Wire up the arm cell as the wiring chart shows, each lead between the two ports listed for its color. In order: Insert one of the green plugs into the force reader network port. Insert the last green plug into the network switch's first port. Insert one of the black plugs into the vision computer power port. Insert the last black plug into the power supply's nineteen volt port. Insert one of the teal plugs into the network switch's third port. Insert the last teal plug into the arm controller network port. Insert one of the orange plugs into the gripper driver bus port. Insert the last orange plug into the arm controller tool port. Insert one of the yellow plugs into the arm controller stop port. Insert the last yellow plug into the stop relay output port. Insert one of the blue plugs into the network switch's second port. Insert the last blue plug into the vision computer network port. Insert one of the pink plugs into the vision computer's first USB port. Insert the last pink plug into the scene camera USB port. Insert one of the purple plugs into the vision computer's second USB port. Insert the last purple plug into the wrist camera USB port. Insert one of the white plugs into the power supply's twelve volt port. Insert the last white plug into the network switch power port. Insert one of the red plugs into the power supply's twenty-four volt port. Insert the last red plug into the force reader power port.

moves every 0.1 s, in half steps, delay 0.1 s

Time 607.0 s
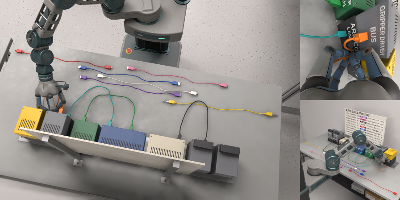C570 R388795337502569427411468467007t500481655i510500651m500507651r480500656e417702425

Rt500491502i518500506m500521506r493500501
R501500502t500489503i520500507m500521507r491500502
R501500504t500490502i523500507m500520506r490500501
R502498506t500495501i521500506m500517505r494500501
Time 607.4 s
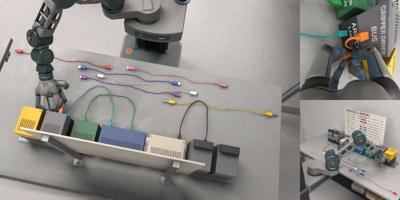C570 R388795339502569428411469468031t500470658i520500654m500521655r472500657e416702426

R504494509t500499500i520500506m500516504r498500500
R507474514498504501500t500502500i518500505m500514504r501500500
R513452518498510501500i515500504m500510503
R525430529501518502500t500501500m500502501e556442546
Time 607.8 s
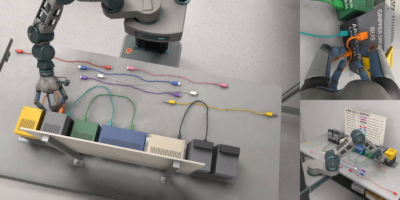C570 R390790342499568427410468471047t500470658i537500659m500536659r470500657e420697430

R538420537503522501500i505500501m500495499e576430557
R557418543501526502500i492500498m500493498
R573428539502528503500i489500498
R588438536503528505500i489500498
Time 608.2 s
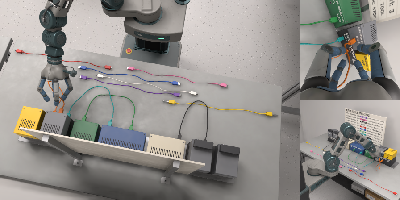C570 R401773350485569429407467488042t500470658i536500659m500531658r470500657e439682443

R596448533503528505500m500498500
R601458527503528505500i497500499
R606466524505528504500e551490550
R609474520505528504500e518498529
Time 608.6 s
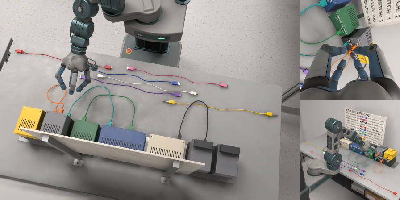C570 R423764357469569435407464506040t500470658i530500658m500530658r471500657e456676456

R608478515503528505500e504500495
R610482504503526505500
R615484498503526505500
R616488495503524505500
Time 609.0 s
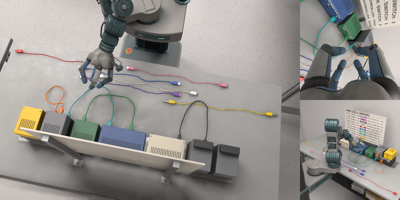C570 R446759359455569444411461523040t500470658i530500657m500529658r471500657e459676450

R616492492505524504500
R615496491504524502500
R616498488504524502500
R617500487505524504500
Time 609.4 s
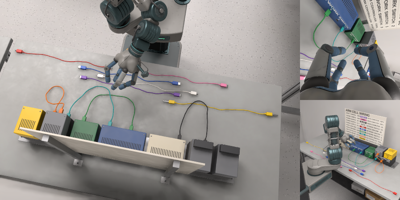C570 R470758358445570454416459537040t500470658i530500657m500529658r471500657e475677432

R616504485505524504500e621530426
R615508484503522505500
R612510486503522505500
R613512485504524502500
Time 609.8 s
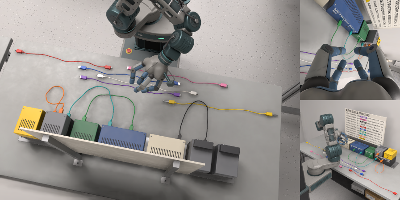C570 R494759355437570466425456549040t500470658i530500657m500529658r471500657e501684417

R612516486504526502500e636522440
R598518491504524502500e629520447
R590518493504522502500e621520460
R577520495504520502500e614520468
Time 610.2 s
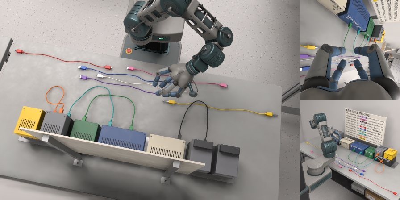C570 R516763353431570481436453561040t500470658i530500657m500529658r471500657e528689405

R568526497504518502500e602522476
R563532496503518501500e594526478
R558538496503520501500e594534481
R558558499503522501500e593552477
